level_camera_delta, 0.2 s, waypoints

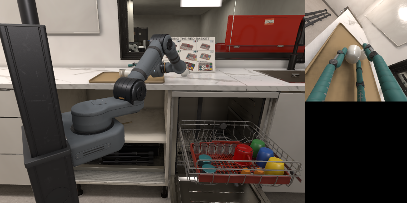R -132 197 1144, -94 15 30, -16 -99 -3, 60. Base. Camera 958, 0 33 94, 100 0 0

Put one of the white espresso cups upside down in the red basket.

R505476494500500500461 B500500500
